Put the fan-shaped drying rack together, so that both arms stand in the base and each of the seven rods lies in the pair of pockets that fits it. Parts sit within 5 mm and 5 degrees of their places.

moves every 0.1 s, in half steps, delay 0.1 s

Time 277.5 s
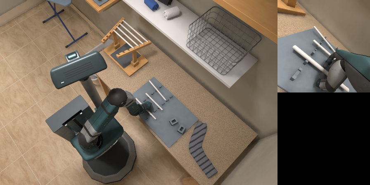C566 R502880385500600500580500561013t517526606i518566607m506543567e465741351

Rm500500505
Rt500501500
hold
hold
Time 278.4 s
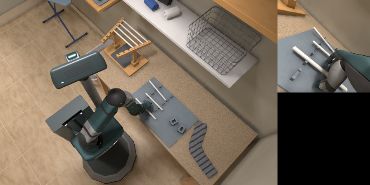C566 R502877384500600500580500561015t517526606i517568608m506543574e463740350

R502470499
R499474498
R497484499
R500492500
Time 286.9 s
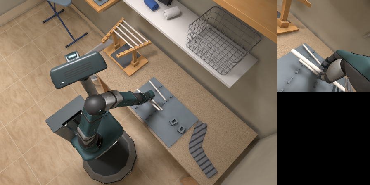C566 R507841391500600500578500562008t515534624i522556626m504558625e442722334

R538434550
R541438553500496500500
R543444557
R546446560500498500500
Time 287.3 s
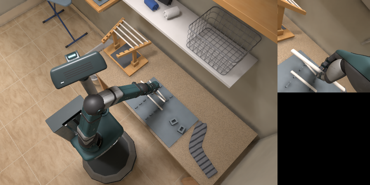C566 R515827401500600500577500564008t515534624i522556626m504558625e441722334

R546448560502498499500
R541456553502498499500
R534466545
R526476535500498500500
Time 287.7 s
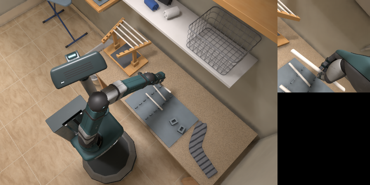C566 R525817413500600500576500565008t515534624i522556626m504558625e445724339

R517484523
R511492511
R503498503501500497500
hold
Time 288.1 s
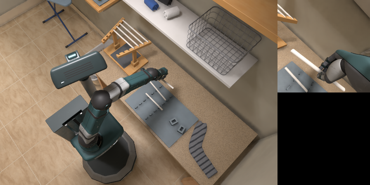C566 R528814417500600500575500566008t515534624i522556626m504558625e448727342

hold
R500498500500500500500
hold
hold
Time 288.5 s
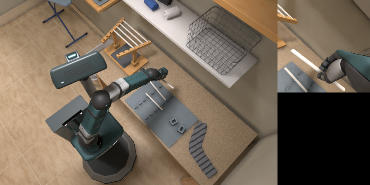C566 R528814417500600500575500566008t515534624i522556626m504558625e448727342

hold
B498500500
B493500500
B484500500
B475500500
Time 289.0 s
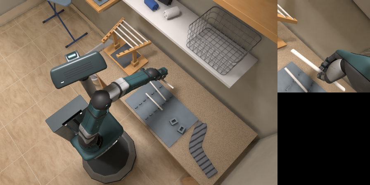C566 R528814418500600500575500566008t515534624i522556626m504558625e447727343

B467500499
Rt502509497 B460500499
B453500499
R498500501 B446500499
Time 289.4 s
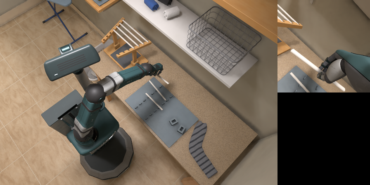C566 R519814428500600500575500566008t515534624i522556626m504558625e438727353

B440500499
B436500499
B432500499
B430500499
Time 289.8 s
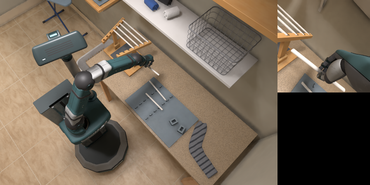C566 R503814446500600500576500566008t516534624i522556626m504558625e422727371

B427500499
B427500499
B427500499
B429500499
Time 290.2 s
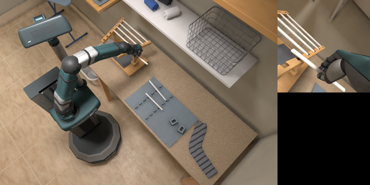C566 R484814469500600500576500565008t516534624i522556626m504558625e403727394

B431500499
B434500499
B439500499
B444500499
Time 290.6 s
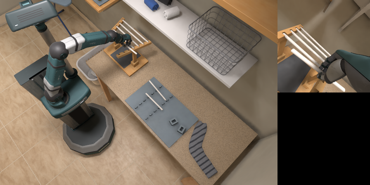C566 R465814491500600500576500565008t516534624i522556626m504558625e384727416

B450500499
B457500499
B464500499
B472500500
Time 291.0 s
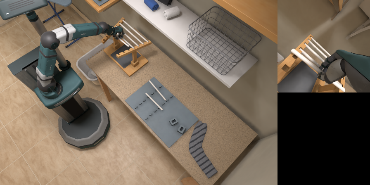C566 R451814507500600500576500565008t516534624i522556626m504558625e370727433

B481500500
B489500500
hold
hold
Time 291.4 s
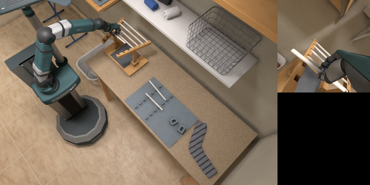C566 R445814514500600500576500565008t516534624i522556626m504558625e364727439

hold
hold
hold
R504500492500502500500
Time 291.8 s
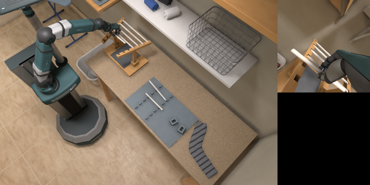C566 R446814514500600500576500565008t516534624i522556626m504558625e364727439

R509500484
R517500477500504500500
R522500473500506500500
R524502468500506500500
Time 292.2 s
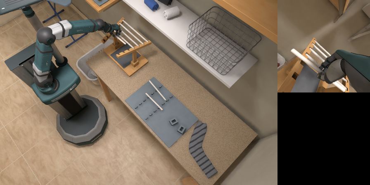C566 R447814511500600500577500563008t516534624i522556626m504558625e365726439

R525504465498506501500
R523508470498506501500
R519512476500506500500
R510514486
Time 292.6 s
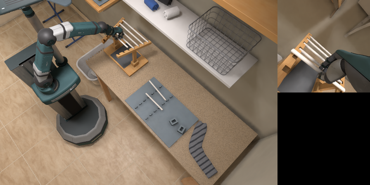C566 R452815505500600499580500560008t516534624i522556626m504558625e366727437

R504514494
hold
hold
hold
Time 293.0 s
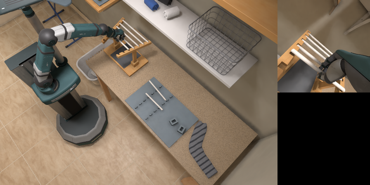C566 R454818503500600500581500559008t516534624i522556626m504558625e367727437

hold
hold
R500502500499498498500
R500506500
R500510500
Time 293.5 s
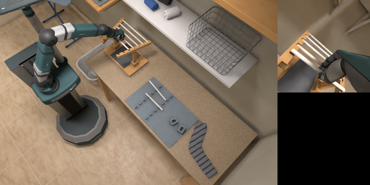C566 R454818503501600499581500559008t516534624i522556626m504558625e367727437

R500510500
R499510498
R499510498
R500508500
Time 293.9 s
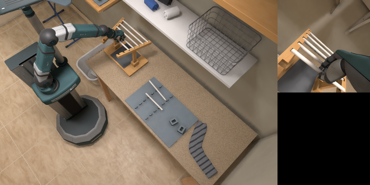C566 R454821503501600499581500559008t516534624i522556626m504558625e368728438

R500508500
R500506500
R500504500
hold
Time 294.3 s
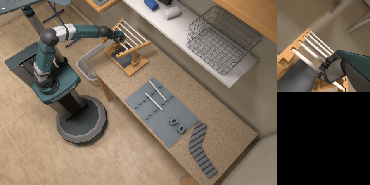C566 R454822503501600499581500559008t516534624i522556626m504558625e369728438

hold
hold
Rt502509498i499493498
Rt501504499i499497499m500499500
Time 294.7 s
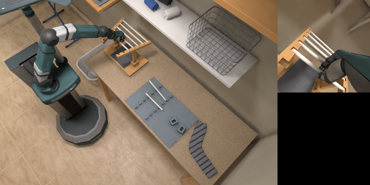C566 R454822503501600499581500559008t516534624i522556626m504558625e369728438

Rt500499500i500501500m500501500
Rt500498500i500503500m500503500
Rt500496500i501505500m500505500
Rt500493499i500511499m500507500
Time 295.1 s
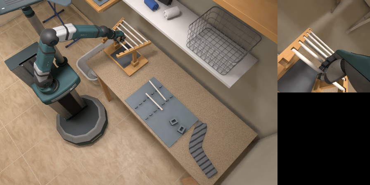C566 R454822503501600499581500559012t515532625i522558626m504560625e369728438

Ri500509499
Rt500497500i499506500
Rm500504500
Rm500504501
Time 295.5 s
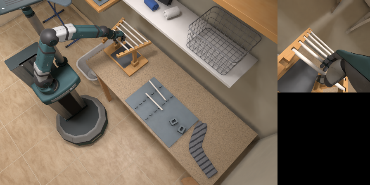C566 R454822503501600499581500559024t515526624i521567625m504564625e369728438

Rt500501500i500499500
Rm499504502
R500502500498498501500
Rm499504501
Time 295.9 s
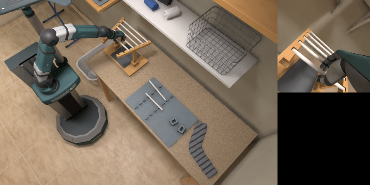C566 R454822503501600499581500559024t515527624i521566626m504565625e369728438

hold
hold
R503496501m500504501
R502490499
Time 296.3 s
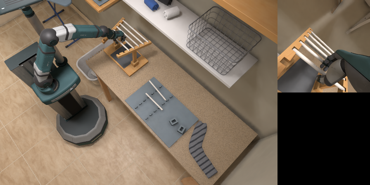C566 R454822503501600499580500560024t515527624i521566626m504566625e369728438

R500482500
R498474501m500499500
R497470499m500497499
R499472498
